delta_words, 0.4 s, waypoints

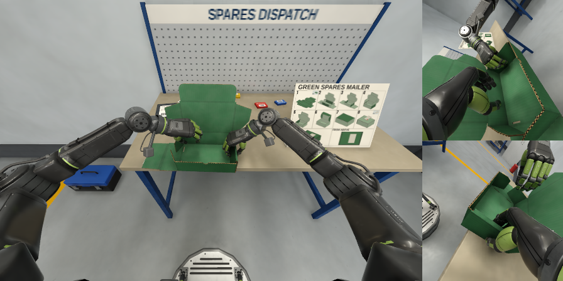R 100 496 406, -3 100 -1, -100 -3 1, 17, tips 15 31 124, 21 63 125, 4 63 125, -13 61 122, -27 60 109. L -84 418 413, 16 91 38, -98 20 -8, 35, tips 15 -22 124, 21 -71 126, 4 -72 125, -12 -72 122, -27 -74 109. Base. Head 0 45. Camera 532, 0 71 70, 100 0 0

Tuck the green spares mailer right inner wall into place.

R right 0 tipaway 0 close 2t500501500i500499500r500499500l500500500 L left 45 down 5 away 30 tipaway 1 cw 15 tipleft 6 open 1t501501500i500499500m500500500r500500500l500499500 B500500500
